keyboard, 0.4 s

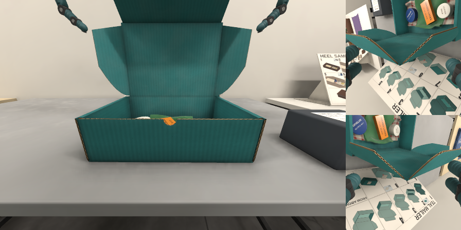R 191 -169 345, -75 65 -8, -63 -76 -16, 108, tips 0 -63 146, 12 62 147, -12 62 147. L -198 -169 347, 76 65 -9, -63 76 17, 107, tips 0 63 146, 12 -62 147, -12 -61 147. Base. Head 0 19. Camera 150, 0 33 95, 100 0 0

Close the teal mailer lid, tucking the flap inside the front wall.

R> a20 f9 w7 k4 e8 j4 L> d19 f10 w7 k4 q8 l4
